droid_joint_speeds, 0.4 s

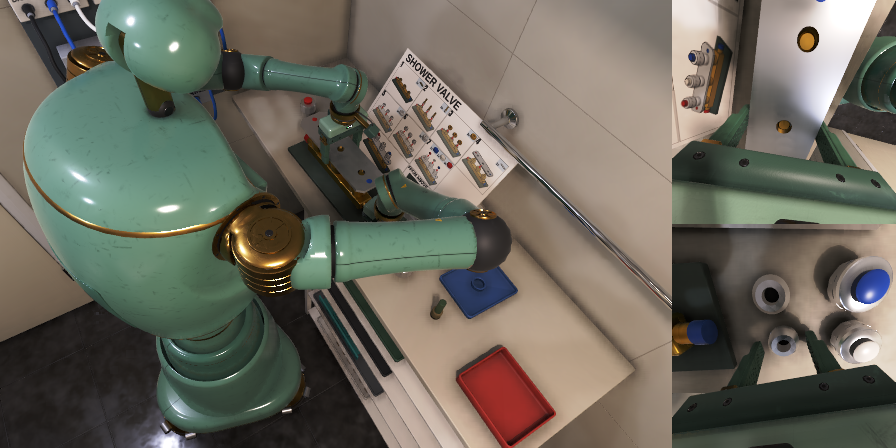R joints 99 42 -127 112 -122 66 -124, 408 -214 816, 0 0 -100, 0 -100 0, 58. L joints 71 9 -70 86 108 -129 15, 478 8 911, 0 0 -100, -98 18 0, 84. Torso joints 322. Base. Camera -110 -510 1762, 42 36 -84, 71 -70 6

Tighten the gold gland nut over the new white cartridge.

[0.00, 0.00, 0.00, 0.00, 0.00, 0.00, 0.00, 0.48, -0.05, 0.00, 0.00, -0.01, -0.07, 0.03, -0.04, 0.33, 0.000, 0.000, 0.000, 0.000]
